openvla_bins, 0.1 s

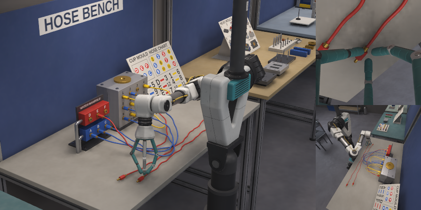R -56 284 2157, -1 99 12, 87 7 -49, 14, tips 0 -16 196, 11 6 196, -11 6 196. Base. Camera 1159, 0 -92 -40

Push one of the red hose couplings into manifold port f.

128 130 129 128 128 128 10 128 128 128 128 128 128 128 128 128 128 128 128
